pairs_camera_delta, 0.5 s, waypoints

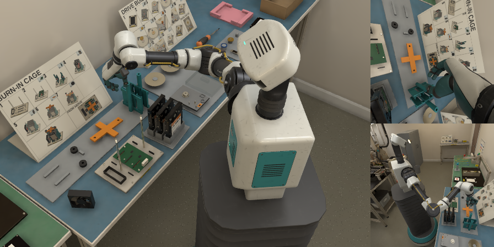R -252 -147 1591, 27 48 84, -96 22 18, 21, tips 15 29 124, 24 65 125, 7 65 125, -10 40 66, -22 39 60. Base. Camera 2154, 1 -67 -74

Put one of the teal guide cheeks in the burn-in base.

position x=-5 y=-58 z=+58 rotation rx=-12.2 ry=-21.9 rz=-25.7 grip=+1 thumb thumb_x=+0 thumb_y=-1 thumb_z=+1 middle middle_x=+0 middle_y=+0 middle_z=+0 ring ring_x=+0 ring_y=+0 ring_z=+0 little little_x=+1 little_y=+0 little_z=-1 | base forward=+0 left=+0 turn_left=+0.0
